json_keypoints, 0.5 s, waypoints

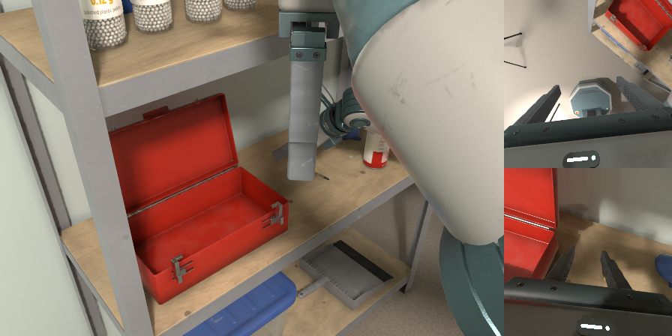R 624 -589 720, 56 -46 -69, -60 -80 5, 58. L 600 -53 1091, 0 0 -100, 0 -100 0, 128. Camera 608 364 1336, 9 -81 -58, -100 -10 -1
{"right": {"points": [557.5, -534.3, 803.7, 647.6, -557.5, 718.5, 600.9, -620.4, 722.3]}, "left": {"points": [600.6, -53.1, 1211.1, 600.3, -126.9, 1091.0, 600.3, 21.1, 1091.2]}}

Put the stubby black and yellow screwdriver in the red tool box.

{"right": {"points": [498.3, -608.2, 772.5, 570.4, -606.3, 668.9, 529.8, -673.4, 669.0]}, "left": {"points": [600.5, -52.9, 1210.9, 600.4, -126.7, 1090.8, 600.4, 21.3, 1091.0]}}
